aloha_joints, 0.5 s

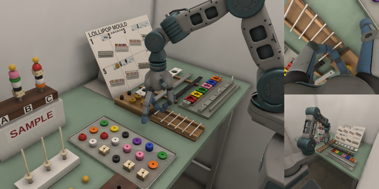R joints 9 -25 25 106 -4 57 18, 556 89 900, -14 0 -99, 99 2 -14, 0, tips 0 -11 156, 98 0 156, 0 8 155, -97 0 156. Torso joints 585. Base. Camera 143 758 1434, 51 -68 -52, -79 -62 4
[0.149, -0.437, 0.439, 1.842, -0.069, 0.991, 0.323, 0.00, 0.000, -0.011, 0.156, 0.098, 0.000, 0.156, 0.000, 0.008, 0.155, -0.097, 0.000, 0.156, 0.585, 0.000, 0.000, 0.000]

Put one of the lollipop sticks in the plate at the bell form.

[0.151, -0.432, 0.420, 1.842, -0.072, 1.011, 0.329, 0.00, 0.000, -0.008, 0.155, 0.098, 0.000, 0.156, 0.000, 0.005, 0.153, -0.097, 0.000, 0.156, 0.585, 0.000, 0.000, 0.000]
